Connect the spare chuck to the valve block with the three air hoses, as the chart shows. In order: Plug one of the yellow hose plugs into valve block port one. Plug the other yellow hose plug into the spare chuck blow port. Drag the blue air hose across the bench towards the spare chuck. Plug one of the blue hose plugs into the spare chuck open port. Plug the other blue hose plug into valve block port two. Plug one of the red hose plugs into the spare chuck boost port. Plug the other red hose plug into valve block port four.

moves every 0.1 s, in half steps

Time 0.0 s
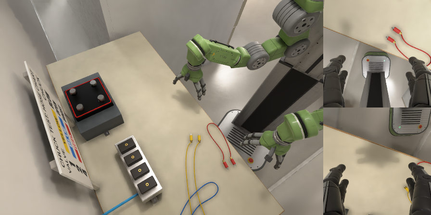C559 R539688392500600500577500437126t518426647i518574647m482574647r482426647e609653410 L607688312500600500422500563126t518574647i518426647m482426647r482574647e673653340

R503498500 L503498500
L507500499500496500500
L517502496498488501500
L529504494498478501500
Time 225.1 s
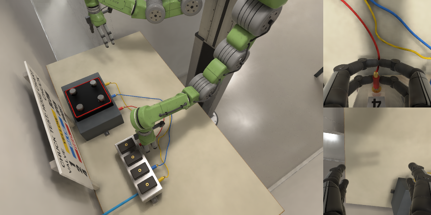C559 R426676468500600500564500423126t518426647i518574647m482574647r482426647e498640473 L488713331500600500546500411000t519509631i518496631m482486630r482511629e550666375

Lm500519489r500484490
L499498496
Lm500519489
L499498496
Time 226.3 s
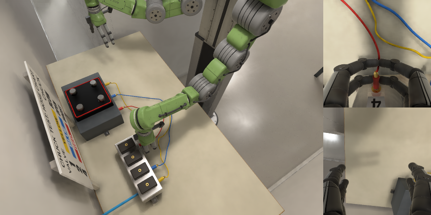C559 R426676468500600500564500423126t518426647i518574647m482574647r482426647e498640473 L488714330500600500546500411000t519509632i518496631m482487630r482510629e550666375

L494496492
hold
L494498492
L491498492
L491496492
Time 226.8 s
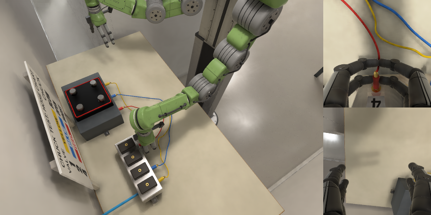C559 R426676468500600500564500423126t518426647i518574647m482574647r482426647e498640473 L488714330500600500546500411000t519509632i518496631m482487630r482510629e549665375

L491496492
L491496492
hold
hold
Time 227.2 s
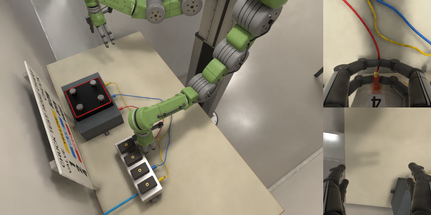C559 R426676468500600500564500423126t518426647i518574647m482574647r482426647e498640473 L487714330500600500546500411000t519509632i518496631m482487630r482510629e549665374

L492496494
hold
hold
hold
L496496495
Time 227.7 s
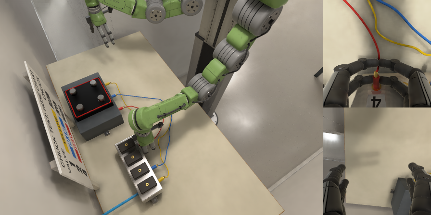C559 R426676468500600500564500423126t518426647i518574647m482574647r482426647e498640473 L487714330500600500546500411000t519509632i518496631m482487630r482510629e549665374

L499496496
L500496497
L502496499
L504496499
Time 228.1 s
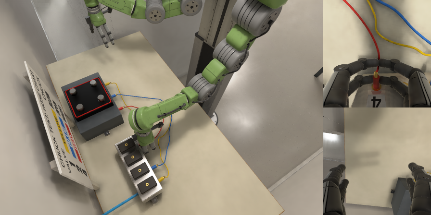C559 R426676468500600500564500423126t518426647i518574647m482574647r482426647e498640473 L487714330500600500546500411000t519509632i518496631m482487630r482510629e549665375

hold
L506496500
hold
hold
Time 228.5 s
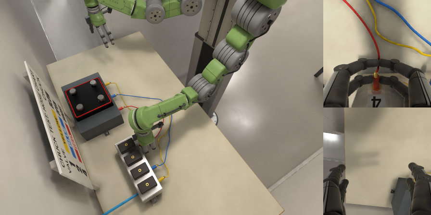C559 R426676468500600500564500423126t518426647i518574647m482574647r482426647e499640473 L487713330500600500546500411000t519509632i518496631m482487630r482510629e549665375

hold
L506498500
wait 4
L504498499t500489492i500516488m500517490r500486492
L503498500t500499496i500503494m500506495r500497497
Lt500511500i500486499m500494500r500509501
Lt500515499i500481499m500489500r500513501
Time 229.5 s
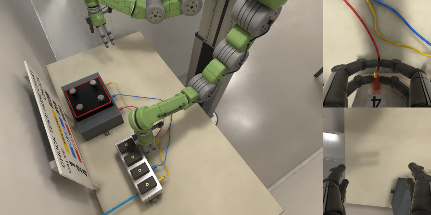C559 R426676468500600500564500423126t518426647i518574647m482574647r482426647e499640473 L487713330500600500546500411007t519514630i518491629m482484630r482514629e549665375

Lt500515501i500480502m500489501r500514502
L503500500t500507500i500489501r500508501
L503498500m500497500
L504494502
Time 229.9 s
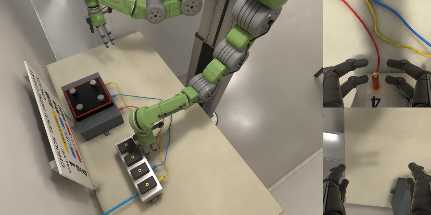C559 R426676468500600500564500423126t518426647i518574647m482574647r482426647e499640473 L487713330500600500546500411032t519524631i518476631m482475631r482524631e549665375

Lm500501500
hold
hold
L500498500
L500496500
